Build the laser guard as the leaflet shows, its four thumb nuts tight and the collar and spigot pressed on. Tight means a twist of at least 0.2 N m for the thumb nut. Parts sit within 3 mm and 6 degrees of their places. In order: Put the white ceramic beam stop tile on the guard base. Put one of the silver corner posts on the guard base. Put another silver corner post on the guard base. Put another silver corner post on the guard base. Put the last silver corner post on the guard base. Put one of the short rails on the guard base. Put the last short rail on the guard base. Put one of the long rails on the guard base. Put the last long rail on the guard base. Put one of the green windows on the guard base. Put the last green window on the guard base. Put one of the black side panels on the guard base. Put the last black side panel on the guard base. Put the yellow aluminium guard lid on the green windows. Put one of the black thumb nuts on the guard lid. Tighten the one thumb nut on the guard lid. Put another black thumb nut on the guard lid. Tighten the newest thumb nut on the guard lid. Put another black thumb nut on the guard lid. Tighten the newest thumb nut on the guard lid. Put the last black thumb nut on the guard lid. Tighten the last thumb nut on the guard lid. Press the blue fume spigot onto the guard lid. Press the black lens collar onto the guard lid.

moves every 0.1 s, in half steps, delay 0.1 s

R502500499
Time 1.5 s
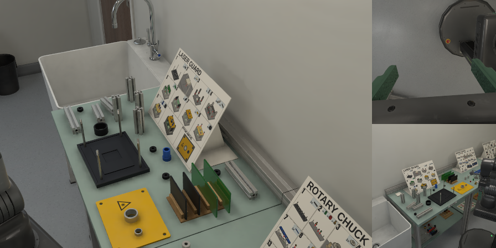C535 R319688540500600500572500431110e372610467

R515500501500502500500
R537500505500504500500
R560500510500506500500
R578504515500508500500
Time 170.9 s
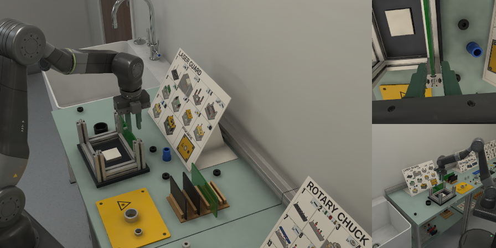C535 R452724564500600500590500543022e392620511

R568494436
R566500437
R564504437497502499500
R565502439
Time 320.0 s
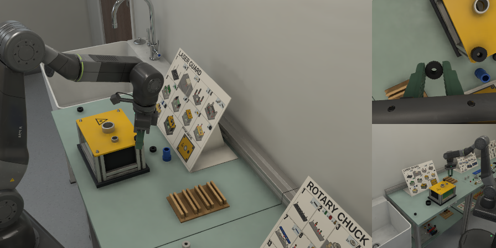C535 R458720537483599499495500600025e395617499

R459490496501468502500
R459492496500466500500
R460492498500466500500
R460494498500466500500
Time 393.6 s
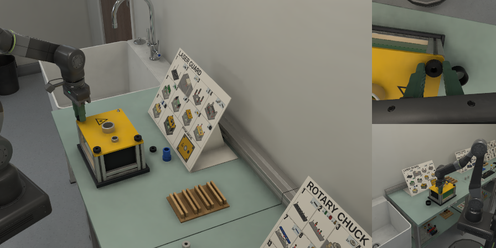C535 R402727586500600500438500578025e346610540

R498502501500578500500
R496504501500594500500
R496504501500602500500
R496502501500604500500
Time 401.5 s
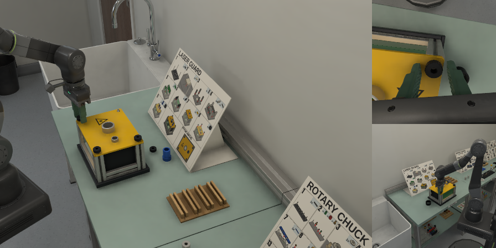C535 R401728586500600500438500578038e347611541

hold
R499500498502500499462
hold
hold
hold
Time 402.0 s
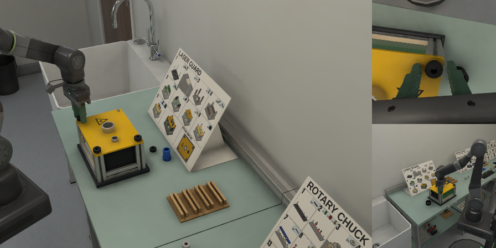C535 R401728586500600500438500578038e347610540

hold
hold
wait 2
R500498500500526500500
R499498498500554500500
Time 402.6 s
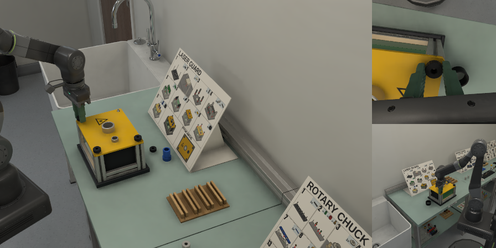C535 R401728586500600500438500578025e347610540

R499498498500578500500
R498498501500594500500
R498498501500600500500
R498498501500600500500
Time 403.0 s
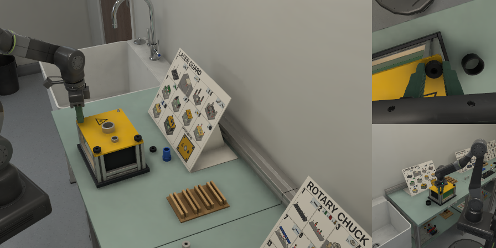C535 R402728586501600500488500599025e346610540

R498498501500602500500
R498498501500602500500
R499498503500602500500
R499498503501602502500
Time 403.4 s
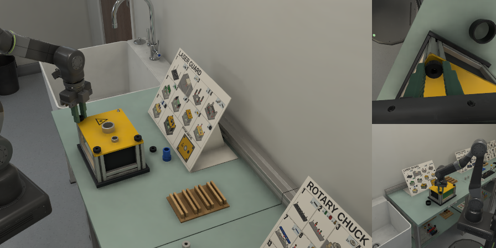C535 R402728586501600500559500580025e346610540

R499498503501602502500
R501498502500602500500
R501498502500602500500
R501498502500602500500
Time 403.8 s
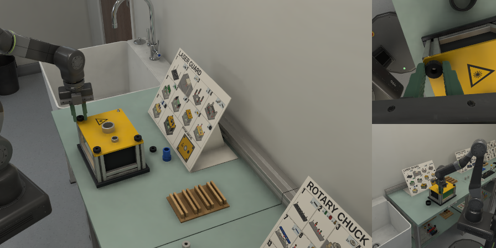C535 R402728585500600500597500526025e347610540

R499498503500602500500
R501498502502602499500
R501498502502602499500
R501498502500602500500
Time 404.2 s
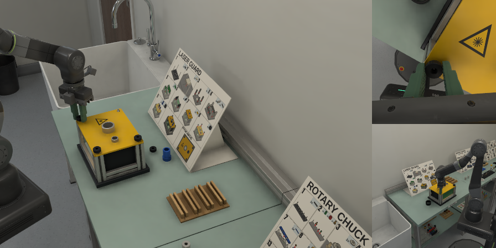C535 R401728585500600499588500452025e347610540

R501498502500602500500
R501498502500602500500
R501498502502602499500
R500498500502602499500
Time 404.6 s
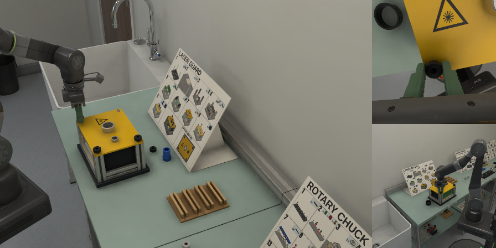C535 R401728585499600500530500405025e347611541

R501498502500602500500
R501498502500602500500
R501498502499602498500
R500498500499602498500
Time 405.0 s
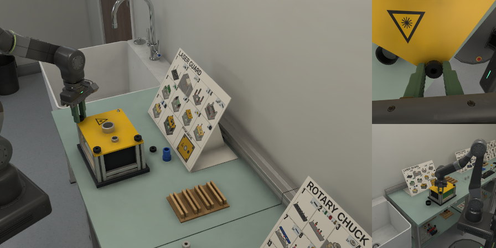C535 R401728586500600500455500411025e347611541

R500498500500602500500
R501498502502602499500
R500498500502602499500
R500498500500598500500
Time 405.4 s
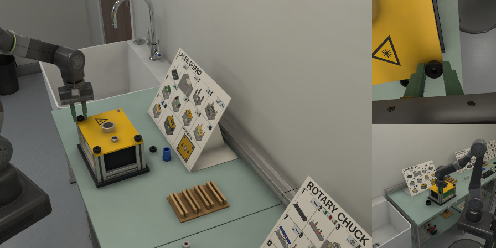C535 R401729586500600500403500476025e347611541

R500498500500580500500
R500498500500558500500
R500498500500532500500
hold
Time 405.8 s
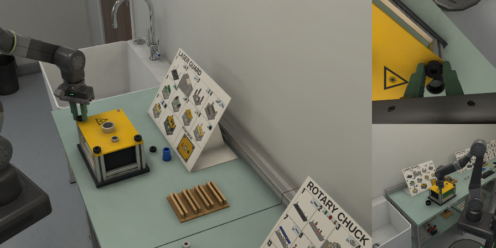C535 R401729586500600500406500535025e347611541

hold
R500498500500500500515
R500498500500500500513
hold
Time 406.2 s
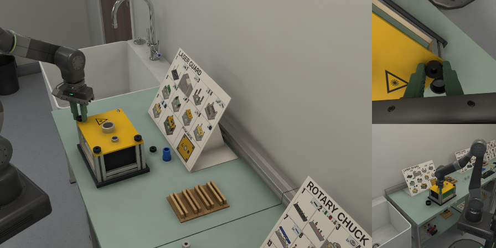C535 R401729586500600500408500539025e347611541

hold
hold
hold
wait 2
R497500499500474500500
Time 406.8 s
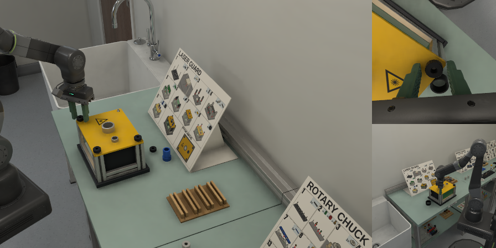C535 R401728586500600500408500539038e347611541

R497500499500446500500
R499500498500422500500
R501500497500406500500
R500498500500400500500
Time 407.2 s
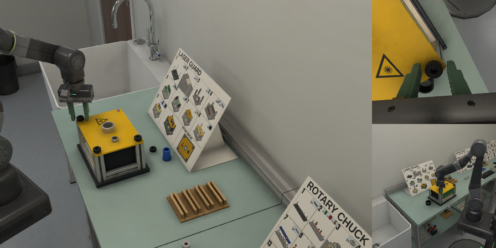C535 R401728586500600500400500505038e347611541

R500498500500398500500
R500500500500398500500
R500500500500398500500
R499500498500398500500
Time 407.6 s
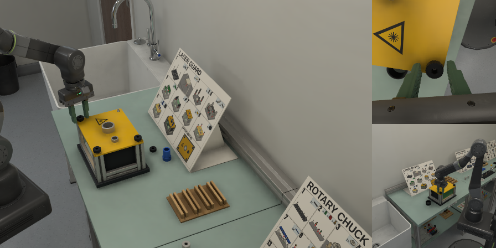C535 R401728586500600500424500434038e347611540

R499500498500398500500
R497500499500398500500
R498498501500398500500
R500498500500398500500
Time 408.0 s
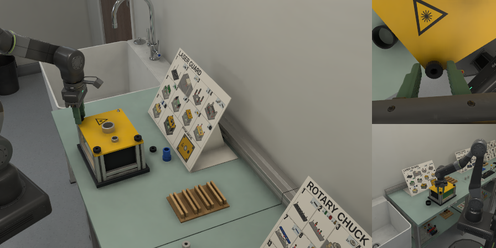C535 R401728586500600500501500400038e347610540

R499500498500398500500
R499502498500398500500
R500502500500400500500
R500500500498400501500
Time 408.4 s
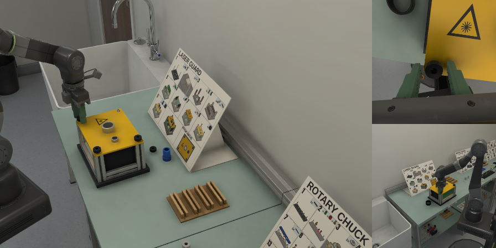C535 R401729585500600500570500428038e346610540

R500498500500398500500
R501498502500398500500
R501498502500398500500
R501500502500398500500
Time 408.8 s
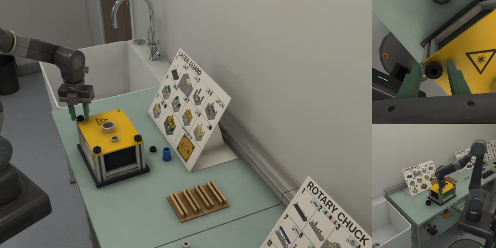C535 R402728586500600500600500496038e347611540

R500500500500398500500
R499500498500398500500
R499498498500398500500
R499498498500398500500
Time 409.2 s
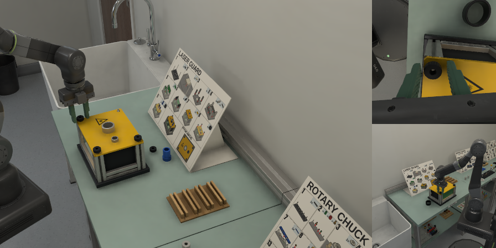C535 R402728586500600500574501567038e347611541

R500500500499398498500
R500500500502398499500
R500500500500398500500
R500500500500398500500
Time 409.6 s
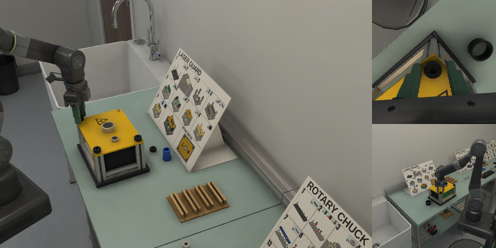C535 R402728586500600500517500599038e347611541

R497500499500402500500
R499498498500420500500
R500498500500442500500
R500500500500468500500
